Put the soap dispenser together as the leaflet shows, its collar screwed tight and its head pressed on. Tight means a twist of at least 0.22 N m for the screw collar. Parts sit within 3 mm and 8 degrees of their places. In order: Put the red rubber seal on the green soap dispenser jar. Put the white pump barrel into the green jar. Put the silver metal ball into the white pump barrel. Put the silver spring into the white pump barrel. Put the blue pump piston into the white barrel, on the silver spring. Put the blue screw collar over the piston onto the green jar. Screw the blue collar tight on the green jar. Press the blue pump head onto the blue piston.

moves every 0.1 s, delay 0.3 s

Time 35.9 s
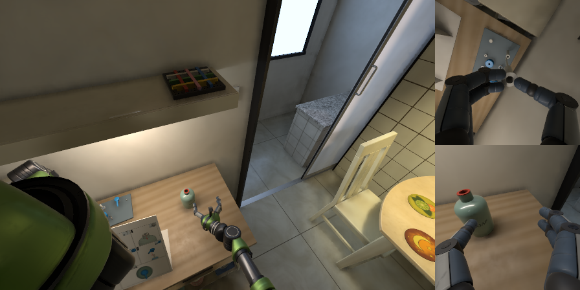C545 R490716361478531592597500524105t500438646i512561647m488561647e552658244 L326684354500600500430500571012t500519628i512489631m488489630e411641294

L576491509501518501500t500497499
L577491509501518500500
L577492508501519500500
L577493508500519499500t500496498
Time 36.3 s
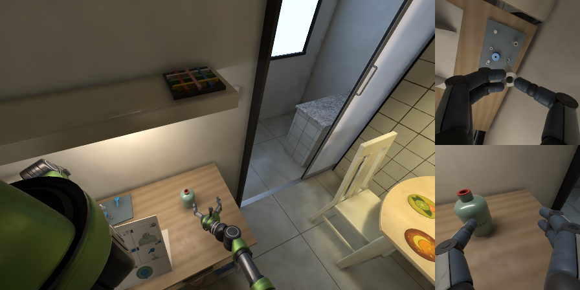C545 R490716361478531593597500523105t500438646i512561647m488561647e552658244 L344682357499600501441499581012t500519628i512489631m488489630e423649290

L577492508500519499500i500503499m500503499
L578490508501518499500t500495498
L578490507501518500500
L577491506501518500500t500494497i500504498m500505498
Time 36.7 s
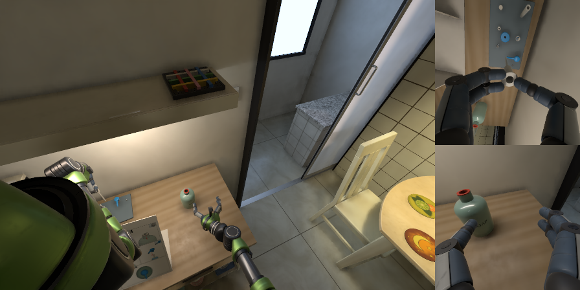C545 R490716361478531593597500523105t500438646i512561647m488561647e552658244 L364680360498600502456498590012t500518629i512489631m488489630e432654287

L577493507501518500500t500493496i500505497
L577494508501518499500
L576494508501518499500
L575494507501519499500
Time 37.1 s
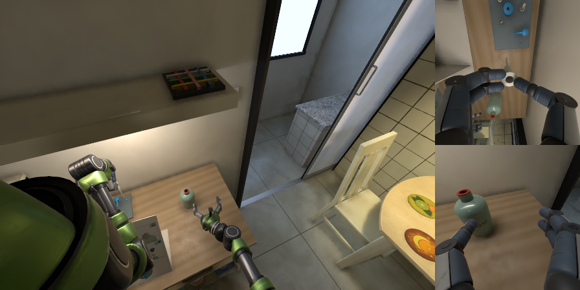C545 R490716361478531593597500523105t500438646i512561647m488561647e552658244 L388677363498600503475497597012t500518629i512489631m488488631e442657282

L575494507501519499500
L576494508501519499500
L577495508501518499500
L577495509501518499500
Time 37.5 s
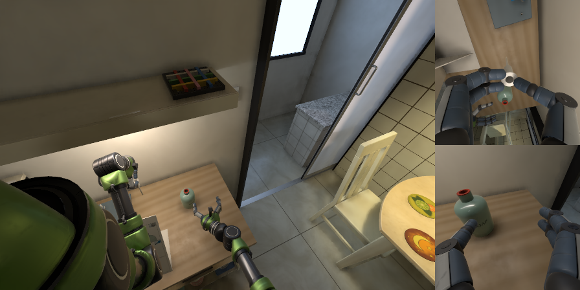C545 R490716361478531593597500523105t500438646i512561647m488561647e552658244 L412676366499600504494496600012t500518629i512489631m488489631e449659278

L577496509501518499500
L575497509501518499500
L567499507501517499500
L556501506501515499500
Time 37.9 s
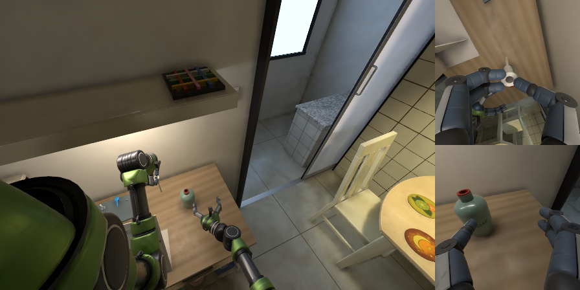C545 R490716361478531593597500523105t500438646i512561647m488561647e551658244 L435674370500600505514495599012t500518628i512489631m488489631e454660276

L538504503501510499500
L521507501
L508508499t500495498i500503499m500504499
L502507499
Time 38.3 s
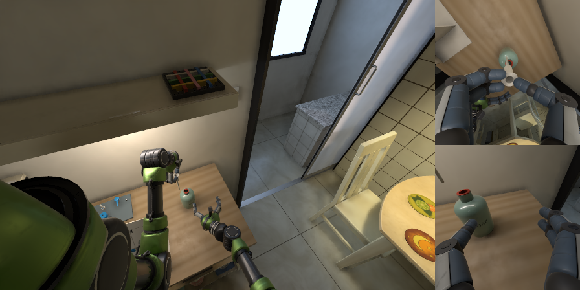C545 R490716361478531593597500523105t500438646i512561647m488561647e551658244 L456674373501600505532494595012t500518628i512489631m488489631e457660277

Lm500504498
L500502499
hold
L501500499
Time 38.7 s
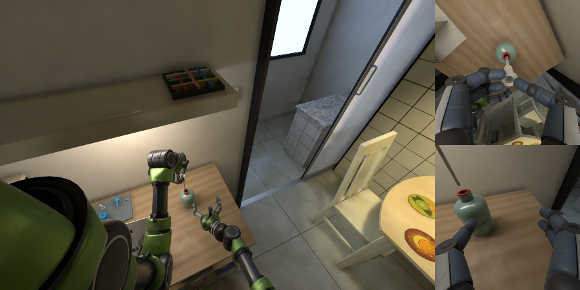C545 R490716361478531593597500524105t500438646i512561647m488561647e551658244 L462677373502600506536494593012t500518629i512489631m488489631e457660276

hold
hold
L501501499500501499500
L501502499
L501504499499500498500
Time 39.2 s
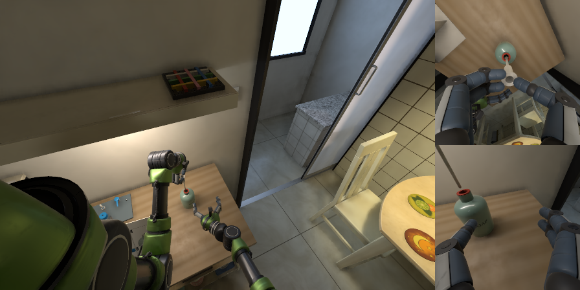C545 R490716361478531592597500524105t500438646i512561647m488561647e551658244 L462677374502600506536494593012t500518629i512489631m488489631e457660276

L501506499
L501517499
L502529499500500500500
L501538499
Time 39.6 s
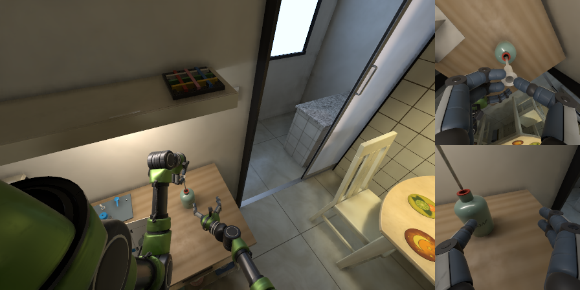C545 R490716361478531592597500524105t500438646i512561647m488561647e551658244 L462678374503600505537494593012t500518629i512489631m488489631e457660276

L501542499
L501541498
L501537498
L501530498
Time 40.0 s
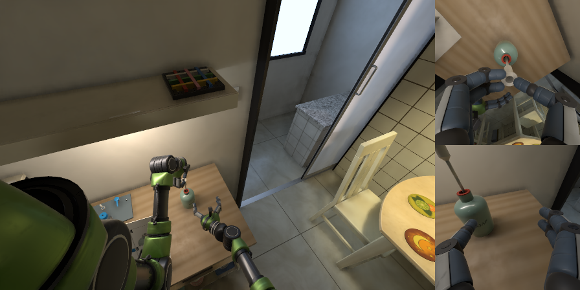C545 R490716361478531592597500524105t500438646i512561647m488561647e551658244 L462689374504600505536494593012t500518629i512489631m488489631e458661273

L500524498
L500522498
L500521498
L500522498
